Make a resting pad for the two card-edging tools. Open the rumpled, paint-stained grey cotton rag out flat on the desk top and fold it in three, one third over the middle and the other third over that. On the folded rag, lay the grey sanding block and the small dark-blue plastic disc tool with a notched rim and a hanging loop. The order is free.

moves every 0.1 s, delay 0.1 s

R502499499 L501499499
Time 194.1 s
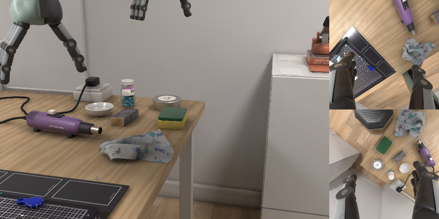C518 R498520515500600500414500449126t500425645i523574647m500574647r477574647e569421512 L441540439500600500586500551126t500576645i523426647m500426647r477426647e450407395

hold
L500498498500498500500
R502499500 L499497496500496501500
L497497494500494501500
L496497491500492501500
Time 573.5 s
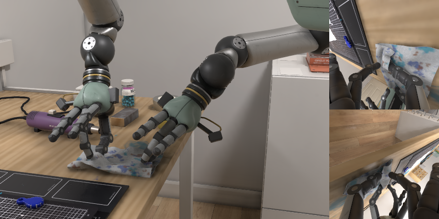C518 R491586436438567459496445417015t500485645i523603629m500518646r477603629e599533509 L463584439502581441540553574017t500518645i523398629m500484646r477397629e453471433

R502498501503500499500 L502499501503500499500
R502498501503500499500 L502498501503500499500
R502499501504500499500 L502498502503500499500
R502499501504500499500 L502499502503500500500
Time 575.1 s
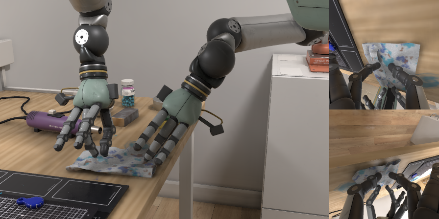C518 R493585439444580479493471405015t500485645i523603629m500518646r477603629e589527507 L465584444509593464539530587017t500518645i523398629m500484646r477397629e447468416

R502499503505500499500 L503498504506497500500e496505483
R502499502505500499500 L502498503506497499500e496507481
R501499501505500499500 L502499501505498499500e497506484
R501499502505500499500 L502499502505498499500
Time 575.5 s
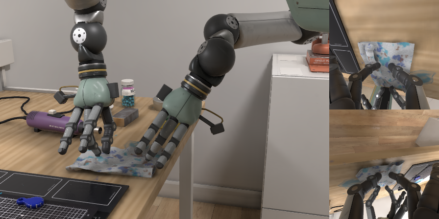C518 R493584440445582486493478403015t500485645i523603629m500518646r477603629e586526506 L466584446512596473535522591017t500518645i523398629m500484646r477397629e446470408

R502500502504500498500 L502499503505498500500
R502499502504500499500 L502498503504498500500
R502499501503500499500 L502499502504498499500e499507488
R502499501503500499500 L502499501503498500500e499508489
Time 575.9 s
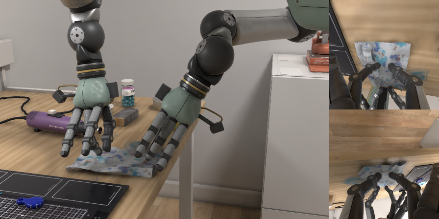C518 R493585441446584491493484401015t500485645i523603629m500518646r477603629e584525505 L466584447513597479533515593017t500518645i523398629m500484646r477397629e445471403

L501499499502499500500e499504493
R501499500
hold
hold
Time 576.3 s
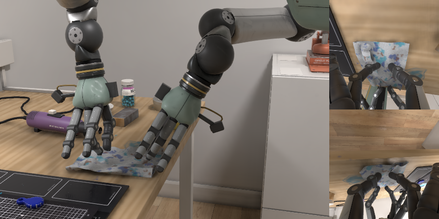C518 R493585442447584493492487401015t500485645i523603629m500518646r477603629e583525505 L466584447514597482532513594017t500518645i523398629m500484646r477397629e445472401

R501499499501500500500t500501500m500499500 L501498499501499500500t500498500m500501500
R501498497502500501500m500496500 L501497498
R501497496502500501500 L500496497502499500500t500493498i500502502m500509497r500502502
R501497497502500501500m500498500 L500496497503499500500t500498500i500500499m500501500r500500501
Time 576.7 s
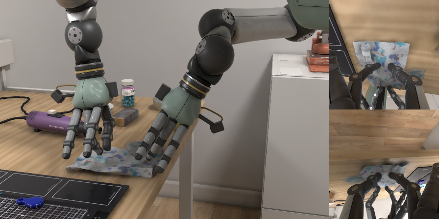C518 R493584441446584494492488401012t500486645i523603629m500516646r477603629e582525504 L466584447514598483531512594014t500517645i523398629m500485646r477397629e445472398

R501497497503500501500t500503499i500499501m500496499r500499501 L500496496503499500500t500498499m500501500
R501497497503500501500t500499500i500501500m500499500r500499500 L500496496503499500500t500493497i500501501m500509496r500503503
R500497496503500501500t500499500m500498500r500500499 L499496495503498500500t500500501i500497498m500499501r500500499
R500498495503499501500r500501499 L499496495503498500500t500499500i500497497m500501500r500499499
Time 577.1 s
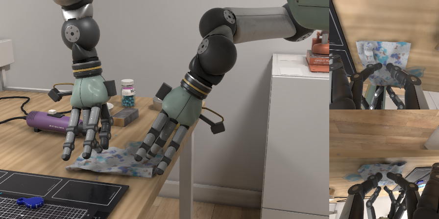C518 R493584440445584497493492401009t500487645i523603629m500513646r477601630e581524502 L465582446514598488529507595002t500512643i523401632m500492644r477400631e445472392

R501498495504499501500 L499496494503498500500t500503502i500497497m500495503r500497497
R501498496504500501500 L499497494504498500500t500502501i500497497r500497497
R500498494504500501500 L499498494504498500500r500496496
R500499494504500501500 L498498494503498500500
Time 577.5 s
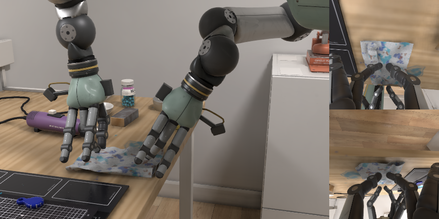C518 R493583438444583501493497400009t500486645i523602630m500512646r477603629e578524500 L465581443515599494526502596008t500513645i523400632m500488647r477400632e446472384

R500499494502500501500 L498498493502498500500e502506485
R500499493501499501500e494498498 L498499492501498500500e502507487
R500499492500499502500 L498500491500498500500
R499499491 L497499491500498501500
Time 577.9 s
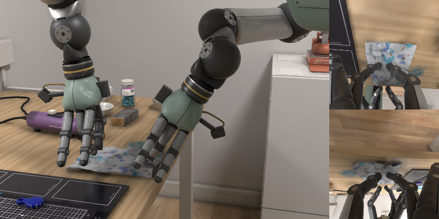C518 R492583435443582503494500400009t500486645i523602630m500512646r477603629e576524498 L463581440515599497523500597009t500514645i523400632m500488647r477400632e447474378

R499500492500500502500 L497499490500498501500
R499500492 L497500491500498501500
R500500494500499502500 L498500492500498501500
R500501495500499502500 L499500494500498500500
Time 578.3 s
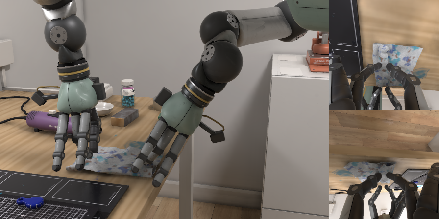C518 R491583432441581503495500400009t500486645i523602630m500512646r477603629e575524497 L461581437514599497520500598009t500514645i523400632m500488647r477400632e448475374

R500501497 L500500495500498500500
R500500497 L500501497
R501501498 L500502497
R501502498 L500503498
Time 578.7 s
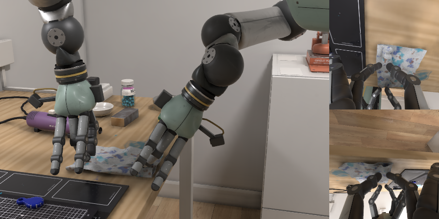C518 R491584430440580503495500400009t500486645i523602630m500512646r477603629e575523497 L461582435514599498518500598009t500514645i523400632m500488647r477400632e448475372

R501503498 L500504498
R501503498 L501504498
R501503499 L501504499
R501503499 L501505499
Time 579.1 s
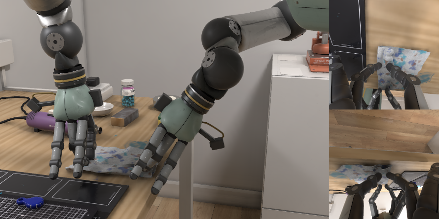C518 R491586430440580503495500400009t500486645i523602630m500512646r477603629e574523496 L461584434514599498518500598009t500514645i523400632m500488647r477400632e448476373

R501503499 L500504499
R501503499 L500504499
R501502500 L501503499
R501502500 L502503500
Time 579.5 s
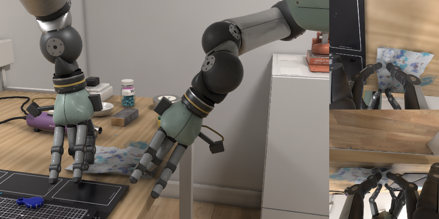C518 R491587429440580503495500400009t500486645i523602630m500512646r477603629e574523496 L460587434514599498518500598009t500514645i523400632m500488647r477400632e448476373

hold
hold
L501500499
hold
Rt500498500m500502500 Lt500502500m500499500
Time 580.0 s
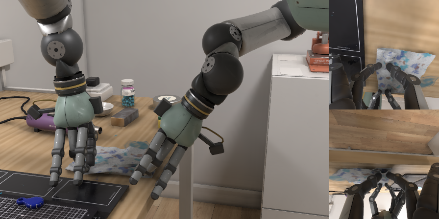C518 R491587430440580503495500400009t500486645i523602630m500512646r477603629e574523496 L460587434514599498518500598008t500514645i523400632m500488647r477400632e448476373

R501500501t500493500m500506500 L501500500t500505500m500496500
R502500502t500492500 L501500501t500506500m500495500
R502500503 L502500502m500495500
R502501503t500494501 Lt500505500m500496500
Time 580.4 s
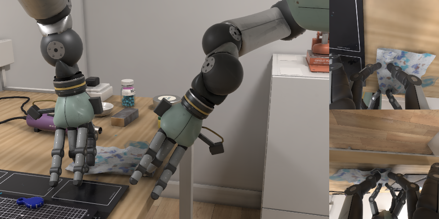C518 R491588430440580503495500400016t500482644i523602630m500516646r477603629e574523497 L460587434514599498518500598012t500516644i523400632m500486646r477400632e448476374

Lt500504501i500496496m500496501
Lt500502500i500497497m500498500r500497497
Lt500497499i500498498m500506498r500498498
Lt500492498i500501501m500513496r500501501
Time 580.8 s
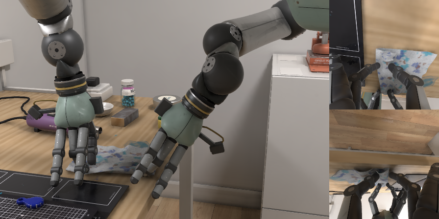C518 R491588431440580503495500400020t500480644i523602630m500518646r477603629e575523497 L461587434514599498518500598016t500518644i523400632m500484646r477401632e448476374

Lt500487496i500504503m500519493r500504503
Li500506505m500514494r500506504
Lt500494499i500507505m500505499r500506505
R501500500t500497502 Lt500497499m500502500r500505504
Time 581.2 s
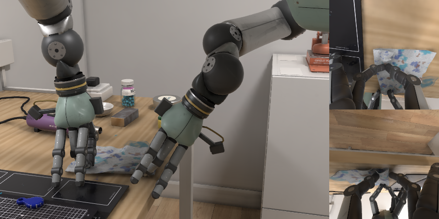C518 R491588431440580503495500400020t500480644i523602630m500518646r477603629e575523497 L461587434514599498518500598000t500510642i523406637m500496642r477407637e448476374

R501499500 L501498500t500500501i500501500m500498501r500500501
R501498500 L501496500t500505502i500493494m500492503r500494495
R501497500 L501495500t500509502i500489491m500487504r500494495
R501496500 L501495500i500490492r500494495
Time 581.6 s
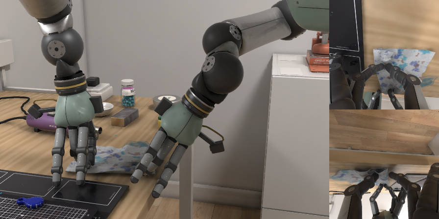C518 R491587431440580503495500400023t500478646i523602630m500518646r477603629e575523497 L460586434514599498518500598007t500514644i523403634m500489645r477407637e448476374

R502494499t500501500 L501495500t500506501
R502494499t500502499 L501494499
R501495500t500503499 L501494500r500495496
R501495501 L501494500m500499500
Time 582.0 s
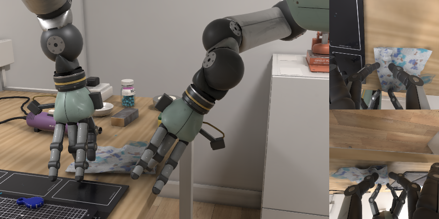C518 R491585431440580503495500400022t500479646i523602630m500518646r477603629e575523497 L460584434514599498518500598019t500519645i523398629m500483647r477405636e448476373

R501495501 L501495501
R501495501 L500495501500500501500r500496497
R502495502500501499500 L501495503500501501500r500496496
R502495504500501498500 L501496505500501501500r500496496
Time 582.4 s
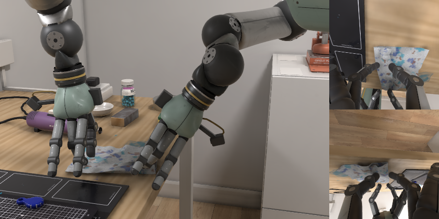C518 R491583432441580503495500400020t500480645i523602630m500518646r477603629e575524497 L460583435513599498519500598020t500519645i523397629m500482647r477401632e448475373

R503495508500501497500 L502496510500501501500
R504496512500502496500 L502496515500501502500
R505497514500502496500 L503496518500501502500r500499499
R505497516500502496500 L504497519500501501500
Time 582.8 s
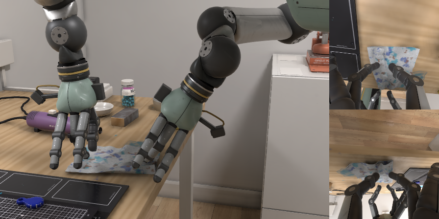C518 R492582435444583504493500400020t500480645i523602630m500518646r477603629e576525497 L460581440511599497520500598020t500519645i523397629m500482647r477398629e447475377

R505497516500502496500 L504498519501502501500
R505498515500502496500 L503498517
R505499512500502496500 L502499515500501501500
R504499511500502496500 L503499514500501502500
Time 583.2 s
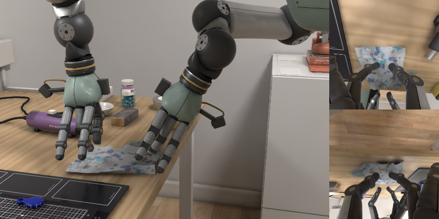C518 R494581443450587505490500401020t500480645i523602630m500518646r477603629e578526498 L461581449510599498522500597020t500519645i523397629m500482647r477398629e445474387

R503500510500502496500 L503500513
R503500510500502497500 L503500512501501501500
R504500510500502497500e497493504 L503501511501501501500e499497514
R504501509499501497500e496490506 L503501510500501501500
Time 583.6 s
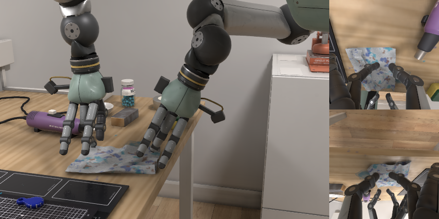C518 R496582448455589506487500401020t500480645i523602630m500518646r477603629e577525498 L462582454508600498524500597020t500519645i523397629m500482647r477398629e445474393

R503501508499501497500e496490506 L502501509500501501500
R503501508500501497500e496491505 L502501508
R503501507500501498500e496490505 L502501507501501501500
R503501505500501498500e497491505 L502501506
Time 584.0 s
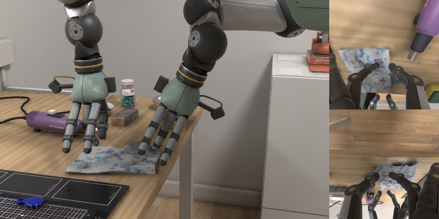C518 R496583451459591506486500401020t500480645i523602630m500518646r477603629e576521501 L462583458507600498525500597020t500519645i523397629m500482647r477398629e445474397

R502500503e498495502
Re499498500
hold
hold
R500499501e499497503 L501499500500499501500
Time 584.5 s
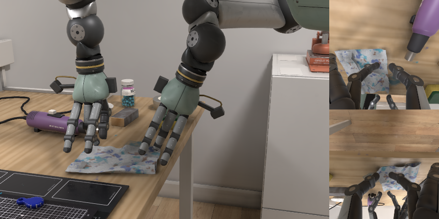C518 R497583452460591506485500401020t500480645i523602630m500518646r477603629e576519502 L463583459507600499525500597020t500519645i523397629m500482647r477398629e445474398

R499500504e499493506 L500500500499499503500
R499500505499499500500e499491508 L500500501499499503500
R499499506e500492508 L500500501500498503500
R499499506499499501500e502495507 L500500500500498504500
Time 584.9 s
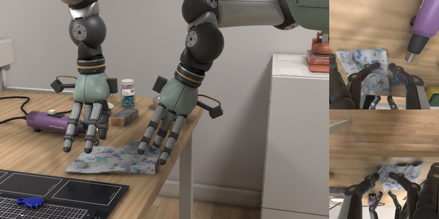C518 R496583454460591505486499401020t500480645i523602630m500518646r477603629e575516504 L462583459504600498524501597020t500519645i523397629m500482647r477398629e445474400

R498499505499499501500 L500500500499498505500
R499500505 L500501501499498505500
R499499505498499501500 L500502501499498505500
R500500503 L500502500500498504500
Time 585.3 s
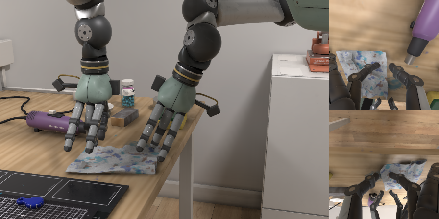C518 R495584456459591504487498401020t500480645i523602630m500518646r477603629e577516507 L461584460497600497521504598020t500519645i523397629m500482647r477398629e445474403

L501502499500498503500
R500501500 L501502499
R500503500 L501502500
R501504500 L501502500
